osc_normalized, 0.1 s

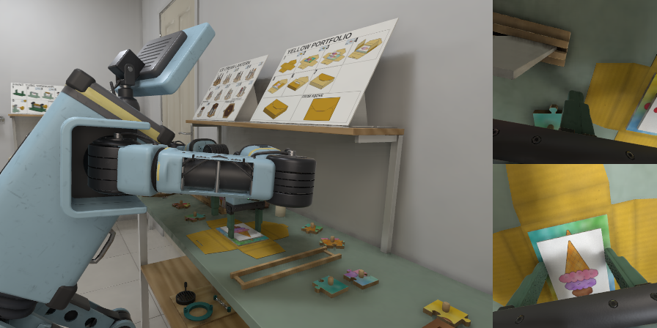R 447 -140 19, 0 0 -100, -100 0 0, 84. L 441 55 24, 0 0 -100, 0 -100 0, 0. Base. Camera -9 -869 355, 52 84 -15, 85 -53 3

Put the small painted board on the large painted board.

[0.000, 0.000, 0.005, 0.000, 0.000, 0.000, -0.71, 0.000, 0.000, 0.000, 0.000, 0.000, 0.000, 1.00, 0.000, 0.000, 0.000]
